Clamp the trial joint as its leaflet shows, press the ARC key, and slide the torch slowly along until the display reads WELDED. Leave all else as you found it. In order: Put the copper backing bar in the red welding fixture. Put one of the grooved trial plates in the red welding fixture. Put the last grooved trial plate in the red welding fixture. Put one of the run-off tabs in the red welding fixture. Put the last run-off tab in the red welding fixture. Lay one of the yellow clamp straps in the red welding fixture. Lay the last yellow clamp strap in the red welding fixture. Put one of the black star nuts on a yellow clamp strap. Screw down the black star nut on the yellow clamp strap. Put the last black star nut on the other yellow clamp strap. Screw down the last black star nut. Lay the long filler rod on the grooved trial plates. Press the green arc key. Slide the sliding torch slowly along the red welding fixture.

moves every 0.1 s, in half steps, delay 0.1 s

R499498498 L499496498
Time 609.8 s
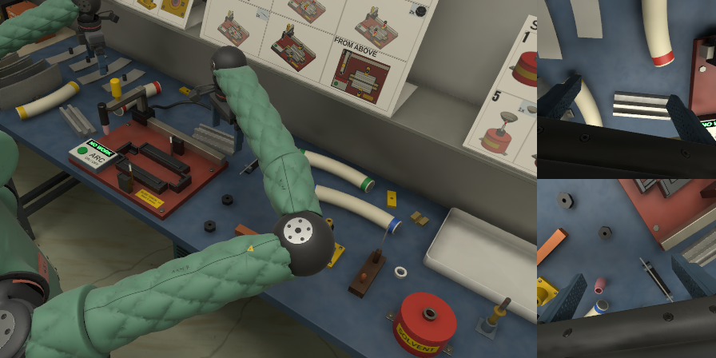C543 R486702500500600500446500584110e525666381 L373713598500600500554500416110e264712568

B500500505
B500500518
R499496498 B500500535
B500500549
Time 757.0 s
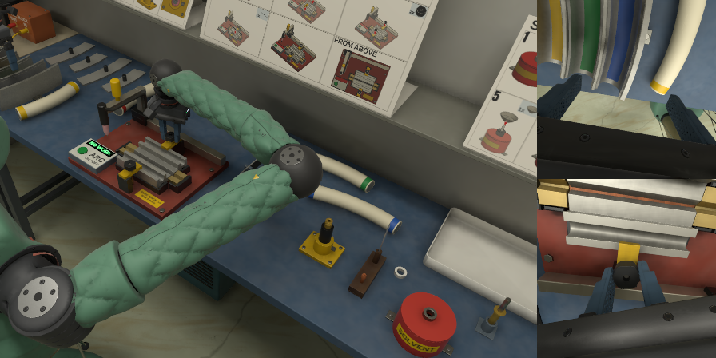C543 R443729529500600500410500544030e525667432 L301713592500600500580500439110e208712526

R501496496500612500500
R501496496500614500500e483466504
R501496496500612500500
R501496496500612500500e481462503
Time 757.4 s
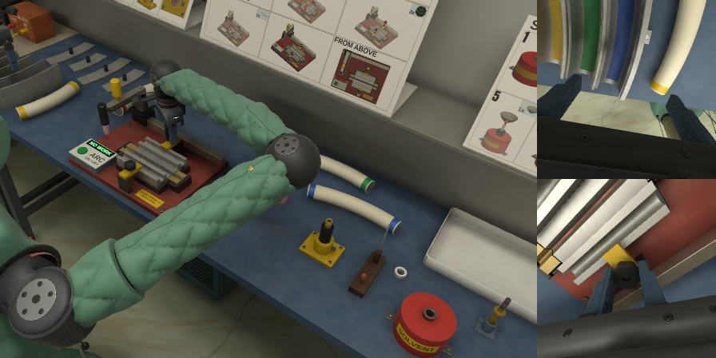C543 R443730529500600500469500595030e522659430 L301713592500600500579500439110e208712526

R501496496500614500500
R501496496500612500500e478464507
R501496496500612500500e474460506
R501496496500614500500
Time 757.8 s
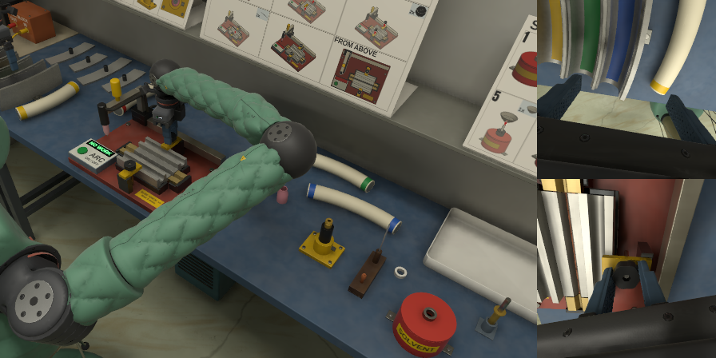C543 R443730529500600500548500588030e518650429 L301713592500600500579500439110e208712526

R501496496500612500500e472458505
R501496496499612502500
R499496496500610500500e467456506
R499496496500610500500e463454507
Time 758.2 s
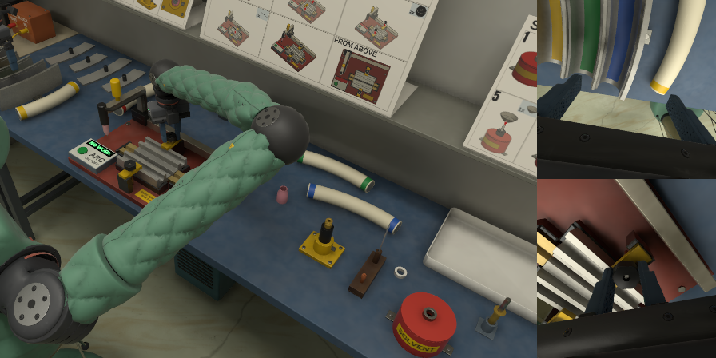C543 R443730529500600500597500525030e513641428 L301713592500600500580500439110e208712526

R499496496499612502500e461452506
R499496496499612502500
R499496496500610500500e455452507
R499496496500610500500
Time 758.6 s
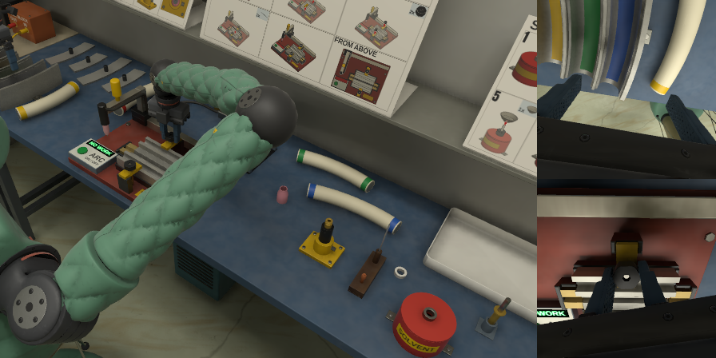C543 R443730529500600500579500439030e505629427 L301713592500600500579500439110e208712526

R499496496500612500500e444448508
R499496496500610500500
R499496498500610500500
R499496498500612500500e429446513
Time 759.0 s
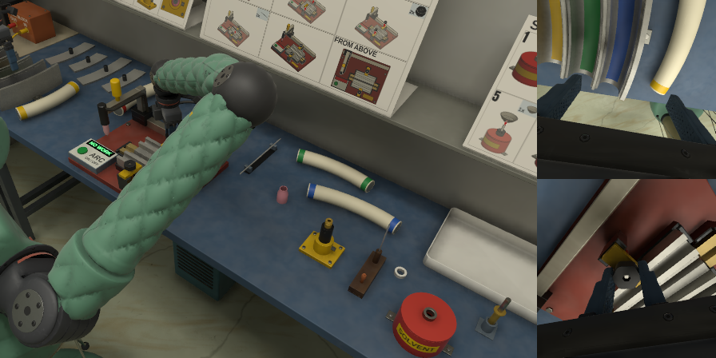C543 R443730529500600500521500402030e493618426 L301713592500600500579500439110e208712526

R499496498500612500500
R499496496500612500500
R499496496500612500500
R499496496500604500510
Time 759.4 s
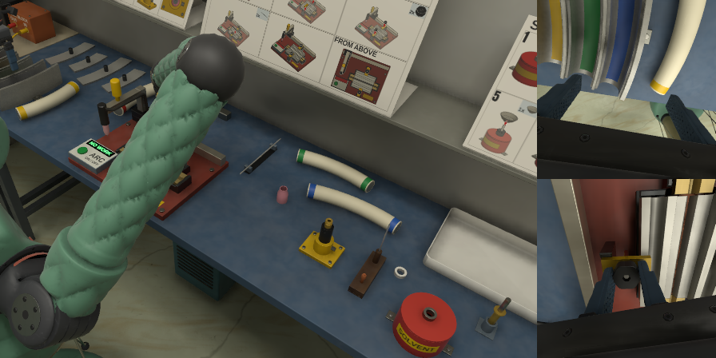C543 R443730529499600500443500418030e477606426 L301713592500600500580500439110e208712526

R499496498500566500500
R499496498498526499500
R501496496
R503498497501492498500
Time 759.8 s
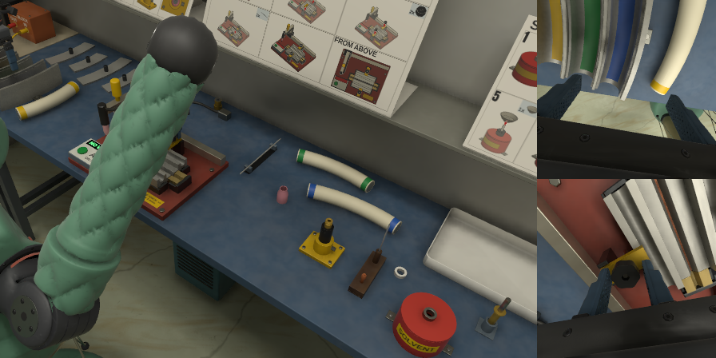C543 R443730529499600500421499439040e470602427 L301713592500600500579500439110e209712526

R501498496500454500500
R499498498500414500500
R503498497500394500500
R501498496502390501500
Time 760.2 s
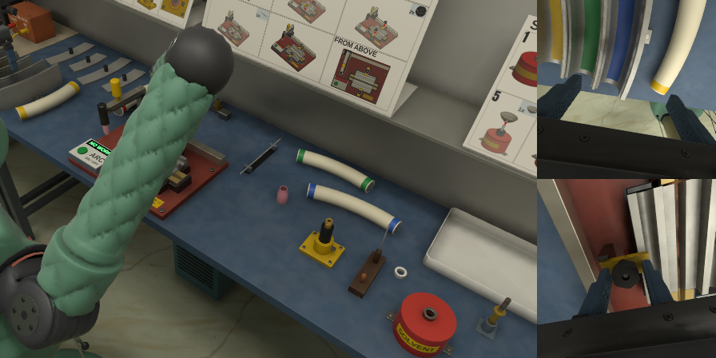C543 R443730529500600500462500408040e481609426 L301713592500600500579500439110e209712526

R501498498502388501500
R499498498500388500500
R499498498500388500500e560564517
R501498498500388500500
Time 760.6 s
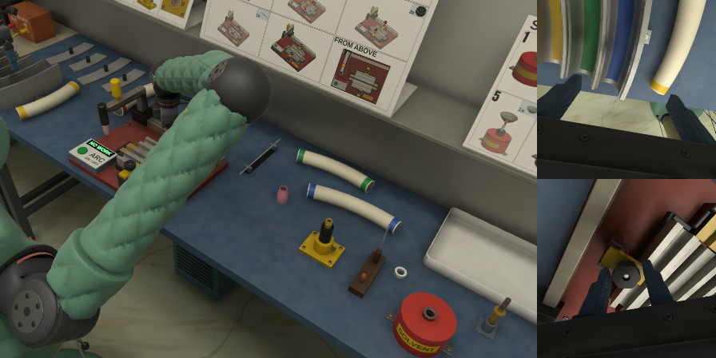C543 R443730529500600500541500409040e497621426 L301713592500600500580500439110e208712526

R501496498500390500500
R501498496500388500500e547564516
R501498496502388501500
R499498498502390501500e539560516
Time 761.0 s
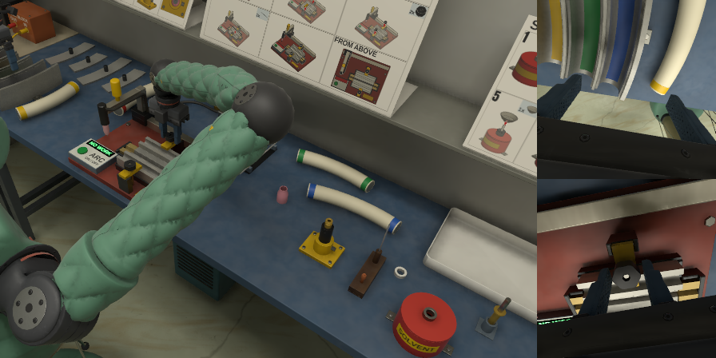C543 R443730529500600500594500467040e507633427 L301713592500600500579500439110e208712526

R501498498500390500500
R501498498500388500500e530558520
R501498496500390500500
R499498496500390500500e523550516
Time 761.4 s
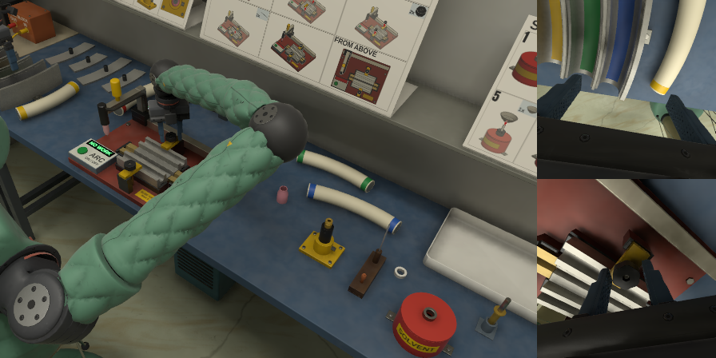C543 R443730529500600500589500545040e515644428 L301713592500600500579500439110e208712526

R499498498500388500500
R501496498500390500500e518550517
R501498498500388500500
R501498496500390500500e516546517
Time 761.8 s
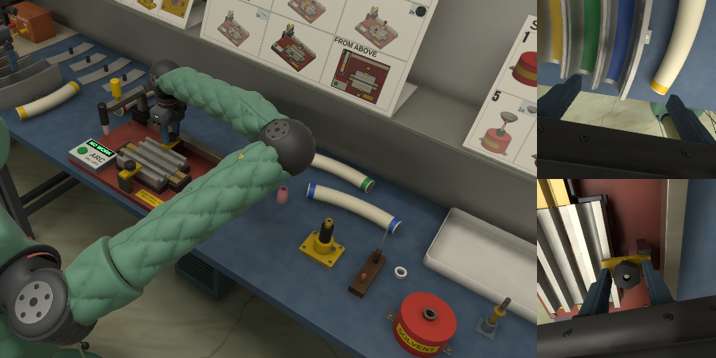C543 R443729529500600500529500596040e520654430 L301713592500600500579500439110e208712526

R501498496500386500500
R501498498500388500500e512544518
R501500498500390500500
R501496498500390500500e509540515
